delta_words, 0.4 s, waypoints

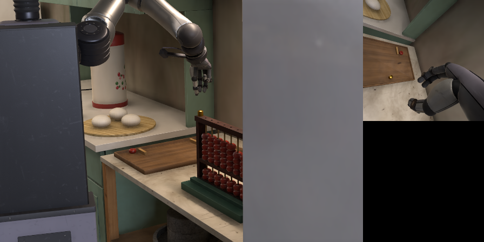R 43 372 1787, 0 100 0, 38 0 93, 33, tips 12 16 104, 20 62 105, 5 62 105, -8 34 55. Base. Camera 628, -1 25 97, 100 3 0

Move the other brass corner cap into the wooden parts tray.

R left 2 up 17 near 146 tipaway 0 close 1t500500500i500500499m500500500r500500500 B500500500
